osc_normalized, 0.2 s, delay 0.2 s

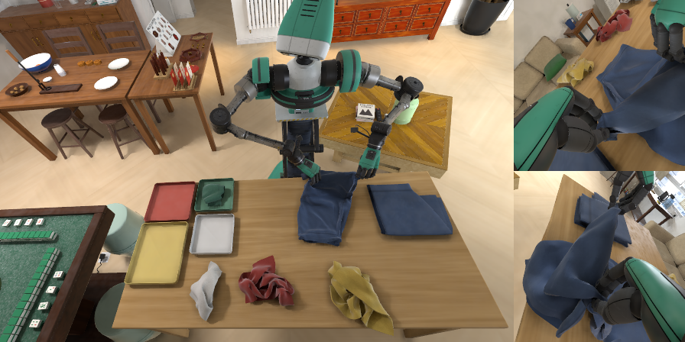R 415 15 106, 2 5 -100, 40 92 5, 3, tips 14 44 123, 20 61 125, 4 61 126, -13 54 121, -28 56 109. L 444 227 159, 5 -3 -100, -89 46 -6, 0, tips 17 -42 124, 21 -59 125, 4 -51 126, -12 -48 122, -27 -51 109. Base. Camera 1131 -152 1108, -61 -8 -79, -1 100 -9

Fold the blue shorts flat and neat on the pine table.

[0.062, -0.013, 0.008, 0.000, 0.002, -0.042, 1.00, 0.000, 0.000, 0.000, 0.000, 0.000, 0.000, 0.000, 0.000, 0.000, 0.000, 0.000, 0.000, 0.000, 0.000, 0.000, 0.139, -0.019, 0.020, -0.009, -0.019, -0.001, 1.00, 0.000, 0.000, 0.000, 0.000, 0.000, 0.000, 0.000, 0.000, 0.000, 0.000, 0.000, 0.000, 0.000, 0.000, 0.000, 0.000, 0.000, 0.000]
